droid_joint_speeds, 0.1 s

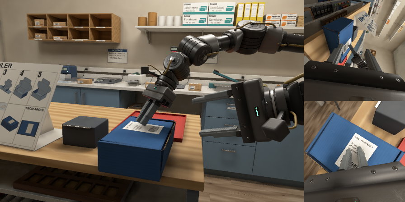R joints 100 5 -122 55 -31 16 -68, 773 -33 108, 43 41 -80, 69 -73 0, 17. L joints 65 43 -70 128 -28 -65 8, 600 135 183, 90 -31 -31, 29 -10 95, 60. Torso joints 754. Base. Camera 621 566 298, 20 -96 -20, -98 -21 4

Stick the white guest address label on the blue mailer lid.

[-0.06, 0.00, -0.01, -0.02, 0.03, -0.03, -0.02, 0.75, 0.00, 0.00, 0.00, -0.01, 0.01, 0.01, -0.01, 0.46, 0.000, 0.000, 0.000, 0.00]
